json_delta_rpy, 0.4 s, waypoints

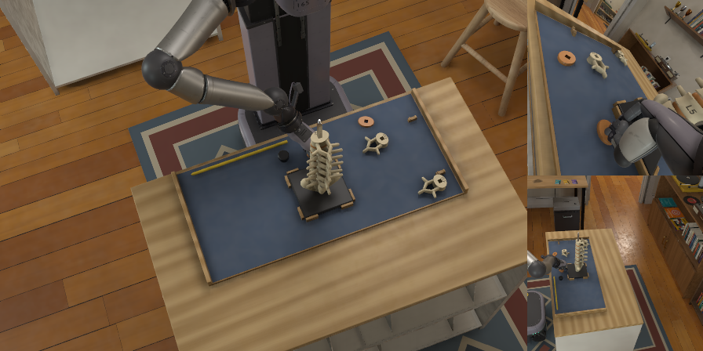R 364 -93 812, -5 7 -100, 87 50 0, 0, tips 18 37 67, 14 40 104, 5 37 62, -8 34 55. Base. Camera 1181 -386 2475, -43 8 -90, 33 94 -7

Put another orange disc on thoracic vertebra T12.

{"arm": {"position": {"x": -2.9, "y": 58.2, "z": 0.0}, "rotation": {"roll": 0.0, "pitch": -0.1, "yaw": 0.5}, "thumb": {"thumb_x": 0.9, "thumb_y": 0.9, "thumb_z": 0.6}, "index": {"index_x": -1.0, "index_y": 4.5, "index_z": 1.0}, "middle": {"middle_x": 0.3, "middle_y": -0.1, "middle_z": 0.5}, "ring": {"ring_x": 0.0, "ring_y": 0.1, "ring_z": -0.2}}, "base": {"forward": 0.0, "left": 0.1, "turn_left": 0.0}}
